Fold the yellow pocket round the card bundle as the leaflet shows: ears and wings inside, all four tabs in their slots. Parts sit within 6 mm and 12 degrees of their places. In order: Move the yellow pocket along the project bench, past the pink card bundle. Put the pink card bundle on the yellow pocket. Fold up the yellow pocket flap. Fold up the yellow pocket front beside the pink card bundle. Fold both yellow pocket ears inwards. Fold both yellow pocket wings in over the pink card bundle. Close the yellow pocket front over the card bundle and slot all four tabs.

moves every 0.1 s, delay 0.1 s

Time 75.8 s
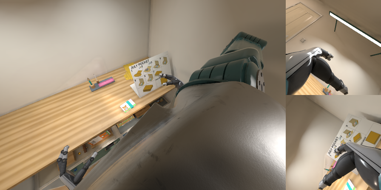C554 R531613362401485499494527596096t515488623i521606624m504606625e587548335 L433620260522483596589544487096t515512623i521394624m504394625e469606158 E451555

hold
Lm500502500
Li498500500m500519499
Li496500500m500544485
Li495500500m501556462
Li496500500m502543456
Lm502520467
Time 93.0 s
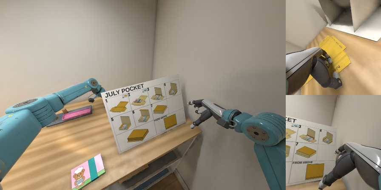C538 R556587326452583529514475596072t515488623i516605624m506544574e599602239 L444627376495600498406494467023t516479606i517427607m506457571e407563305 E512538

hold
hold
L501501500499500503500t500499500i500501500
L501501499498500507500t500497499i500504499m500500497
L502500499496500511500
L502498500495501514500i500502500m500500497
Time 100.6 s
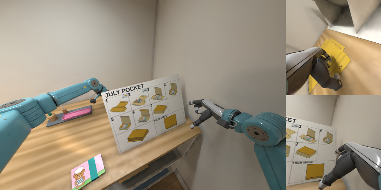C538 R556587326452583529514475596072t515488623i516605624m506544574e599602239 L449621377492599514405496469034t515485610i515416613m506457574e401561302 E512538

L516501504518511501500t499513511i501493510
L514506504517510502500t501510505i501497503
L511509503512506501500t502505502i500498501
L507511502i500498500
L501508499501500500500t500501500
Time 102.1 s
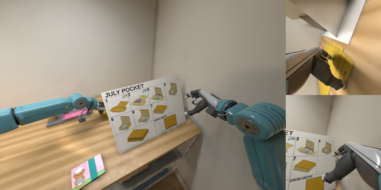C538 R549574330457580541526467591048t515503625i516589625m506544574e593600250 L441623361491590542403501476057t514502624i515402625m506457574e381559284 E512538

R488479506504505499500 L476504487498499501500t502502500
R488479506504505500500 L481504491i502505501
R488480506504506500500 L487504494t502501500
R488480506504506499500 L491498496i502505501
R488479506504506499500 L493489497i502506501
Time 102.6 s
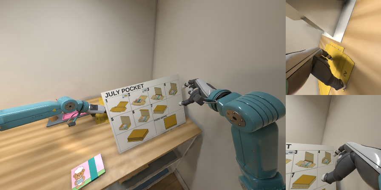C538 R543563334463577552535460585049t515503624i516590625m506544574e586596261 L432623356490590542403501475058t515503624i515403625m506457574e375556277 E512538

R488480505504505500500e491485519 L494481497499496492500
R489481504503505500500e498482518 L492477496500491480500t499500500i499498500
R492485504502504500500e501483515 L490480495501489475500t499495500i498502498
R494490503502503500500e501488509 L488486496501491479500t499492498
R496494502e501493505 L488492496501493484500t499490493
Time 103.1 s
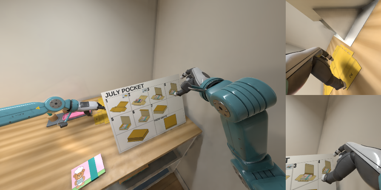C538 R537553336468574559542455579049t515503624i516590625m506544574e582588271 L429614353509590542411526464053t516501624i516409625m506457574e371551269 E512538

R498496501501501500500e500495504 L488493496501493485500t500495496i500505493
R498496501501501500500e500495504 L488494496501493485500t500495497i500505497
R498497501 L489497497501493485500t500501501i500500499
L489500498501493485500t498499498i500500498
L488502498501493484500t500500497
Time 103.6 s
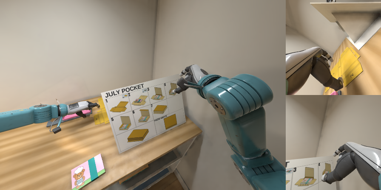C538 R536551337469573561544454577049t515503624i516590625m506544574e582585273 L423611351528585545426549454042t515492620i515413621m506457574e368547263 E512538

L488503499501493483500t498499497
L490505500501492482500t501500499
L492507501501492483500
L495504501501495489500
L499502501500498496500
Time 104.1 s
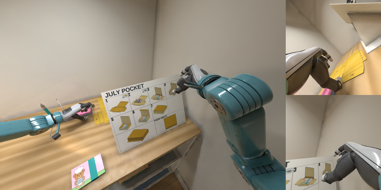C538 R536551337469573561544454577049t515503624i516590625m506544574e582585273 L418613351546573551451569446041t515492618i515415618m506457574e368550262 E512538

hold
hold
hold
L502499500 B500501501
L504499501 B499502502
L506500503500501500500 B498503503
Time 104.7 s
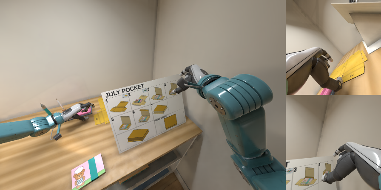C538 R536551337469573561544454577049t515503624i516590625m506544574e582585273 L419613351546572552452569446041t516492618i515415618m506457574e368551263 E512538

L509501504 B497504504
L512501505500501500500 B497505505
L514500506 B497506507
L516499507500502500500 B496507508
L518499507 B495508509
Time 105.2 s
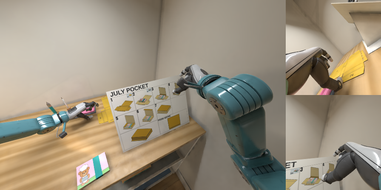C538 R536551337469573561544454577049t515503624i516590625m506544574e583585273 L425613354547572551451569447041t516492618i515415618m506457574e370553265 E512538

L520500508500502500500 B495509510
L522500509500502500500 B495510511
L524501510500503500500 B494511511
L526500509500503500500 B493512512
L527500509500503500500 B493513513
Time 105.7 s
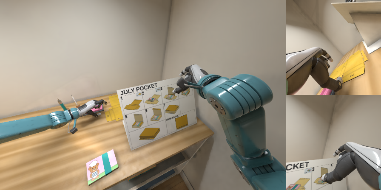C538 R536551337469573561544454577049t515503624i516590625m506544574e583585273 L437613359549572548449569449041t516492618i515415618m506457574e373559270 E512538

L529500510500503500500 B493513514
L530500510500503500500 B492513514
L531499510500503500500 B492513514
L532500509500503500500 B492514515
L533500510500503500500 B492514515
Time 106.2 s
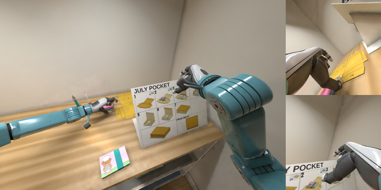C538 R536551337469573561544454577049t515503624i516590625m506544574e584585273 L453613364552572546446569452041t516492618i515415618m506457574e379566278 E512538

L532500509500503500500 B492514515
L533499508501503500500 B492514515
L533500508500503500500 B492514516
L533500508500503500500 B492514515
L532500508500503500500 B492514515
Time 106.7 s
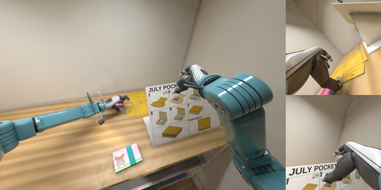C538 R536551337469573561544454577049t515503624i516590625m506544574e584585273 L471613369555572543443569455041t516492618i515415618m506457574e388570287 E512538

L532500507500503500500 B492514514
L531500506500503500500 B493513514
L529500506500502500500 B493513514
L528500506500502500500 B493512513
L527500504500503500500 B493511512
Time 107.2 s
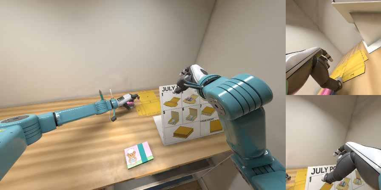C538 R536551337469573561544454577049t515503624i516590625m506544574e583585273 L488613372557572540441569458041t516492618i515415618m506457574e399573295 E512538

L525499503 B494511511
L523499503500502500500 B495510510
L521500503500502500500 B495509510
L519500503500502500500 B495508509
L516500502 B496507507
